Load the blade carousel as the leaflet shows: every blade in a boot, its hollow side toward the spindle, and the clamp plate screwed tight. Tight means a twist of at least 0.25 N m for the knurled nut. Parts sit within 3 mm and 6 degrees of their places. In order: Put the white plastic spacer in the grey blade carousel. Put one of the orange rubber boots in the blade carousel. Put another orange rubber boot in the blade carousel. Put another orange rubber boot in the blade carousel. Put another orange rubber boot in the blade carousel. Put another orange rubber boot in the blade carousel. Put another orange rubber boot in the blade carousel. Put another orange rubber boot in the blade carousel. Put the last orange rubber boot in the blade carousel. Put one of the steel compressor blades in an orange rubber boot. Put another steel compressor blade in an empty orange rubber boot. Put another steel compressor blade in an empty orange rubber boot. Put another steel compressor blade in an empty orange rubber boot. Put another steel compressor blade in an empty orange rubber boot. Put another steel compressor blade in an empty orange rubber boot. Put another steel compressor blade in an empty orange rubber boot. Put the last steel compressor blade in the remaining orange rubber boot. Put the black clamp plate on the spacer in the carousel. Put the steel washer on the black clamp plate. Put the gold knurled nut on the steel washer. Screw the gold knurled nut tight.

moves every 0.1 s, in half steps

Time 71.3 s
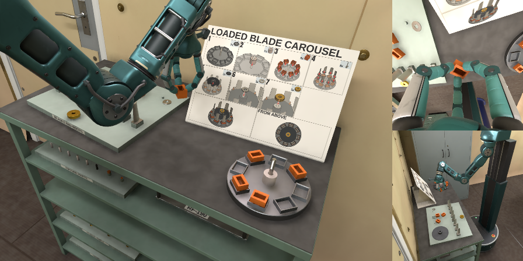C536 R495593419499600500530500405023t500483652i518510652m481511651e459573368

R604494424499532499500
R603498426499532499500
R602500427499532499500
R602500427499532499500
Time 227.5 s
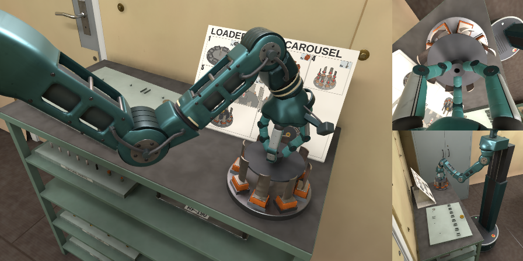C536 R547606371500600500400500497025t500478652i518510652m483510651e477585354

Ri476482483
Ri476482483
Ri476482483
Ri476482483
R500508500i476482483
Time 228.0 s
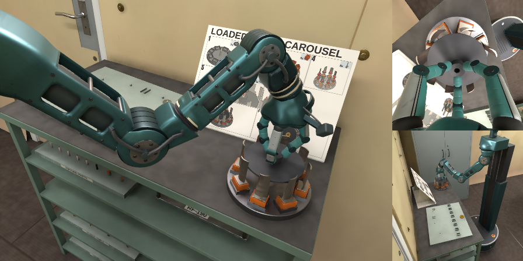C536 R547606371500600500400500497025t500478652i518510652m483510651e477585354

R500520500i476482483
R499528499t500526485i476482483
R499530499i476482483
R500530500i476481483
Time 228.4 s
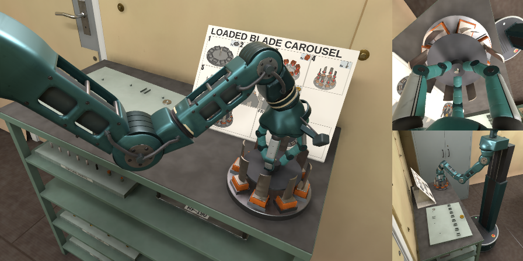C536 R547613371500600500400500497025t500477652i518510652m483510651e475587353

R501524501i476481484m528482480
R501516501i476481484m528482480
R500510500i476481484m528482480
Ri476481484m528482480
